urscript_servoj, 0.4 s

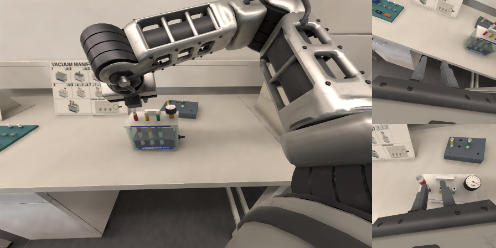R joints 127 31 -108 118 -109 90 104, 484 -136 228, 71 -26 -66, -34 -94 1, 28. L joints 95 93 -59 139 -84 66 27, 373 255 259, 71 -34 -62, -43 -90 0, 32. Torso joints 404. Base. Head -35 36. Camera 111 -50 393, 66 -47 -59, -58 -82 0
servoj([2.2124, 0.5342, -1.8788, 2.0543, -1.9017, 1.5631, 1.8170]) # right
rq_move(191) # right
servoj([1.6605, 1.6243, -1.0337, 2.4316, -1.4710, 1.1473, 0.4728]) # left
rq_move(181) # left
set_torso([0.404])
set_base([0.000, 0.000, 0.0000])
set_head([-0.6173, 0.6314])

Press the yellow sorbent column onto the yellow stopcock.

servoj([2.1528, 0.7605, -1.9804, 1.9835, -2.0274, 1.3634, 1.5786]) # right
rq_move(179) # right
servoj([1.6614, 1.6219, -1.0324, 2.4309, -1.4715, 1.1503, 0.4750]) # left
